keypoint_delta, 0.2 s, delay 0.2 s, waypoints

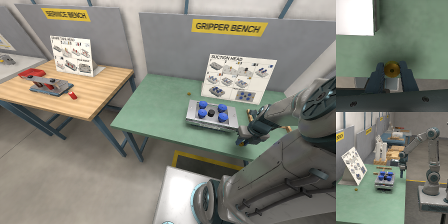R 378 539 260, 0 100 1, 99 0 -14, 25. Base. Head 14 49. Camera 589, 0 75 66, 100 0 0

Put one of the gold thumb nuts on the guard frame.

R500465505510500488490500512 B500500500 E499500
